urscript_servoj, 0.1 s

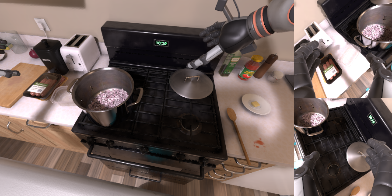R joints 71 34 -38 112 -103 91 -97, 535 -84 1313, 43 54 -72, 89 -38 24, 108, tips 0 -64 145, 23 61 147, 0 61 147, -23 61 147. L joints -22 57 67 127 97 -88 54, 424 567 1275, 72 -34 -60, -62 -71 -34, 106, tips 0 63 145, 23 -61 147, 0 -61 147, -23 -61 147. Torso joints 830. Camera 124 14 1554, 61 11 -78, 18 -98 0
servoj([1.2334, 0.6011, -0.6609, 1.9564, -1.8057, 1.5915, -1.7016]) # right
rq_move(37) # right
set_thumb([0.000, -0.064, 0.145]) # right
set_index([0.023, 0.061, 0.147]) # right
set_middle([0.000, 0.061, 0.147]) # right
set_ring([-0.023, 0.061, 0.147]) # right
servoj([-0.3779, 0.9917, 1.1622, 2.2160, 1.6960, -1.5289, 0.9421]) # left
rq_move(40) # left
set_thumb([0.000, 0.063, 0.145]) # left
set_index([0.023, -0.061, 0.147]) # left
set_middle([0.000, -0.061, 0.147]) # left
set_ring([-0.023, -0.061, 0.147]) # left
set_torso([0.830])

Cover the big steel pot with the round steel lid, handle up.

servoj([1.2005, 0.6375, -0.7201, 1.9304, -1.8834, 1.5545, -1.8717]) # right
rq_move(68) # right
set_thumb([0.000, -0.058, 0.145]) # right
set_index([0.023, 0.050, 0.147]) # right
set_middle([0.000, 0.050, 0.147]) # right
set_ring([-0.023, 0.050, 0.147]) # right
servoj([-0.4128, 0.9600, 1.1144, 2.2409, 1.5438, -1.4963, 0.8165]) # left
rq_move(70) # left
set_thumb([0.000, 0.057, 0.145]) # left
set_index([0.023, -0.050, 0.147]) # left
set_middle([0.000, -0.050, 0.147]) # left
set_ring([-0.023, -0.050, 0.147]) # left
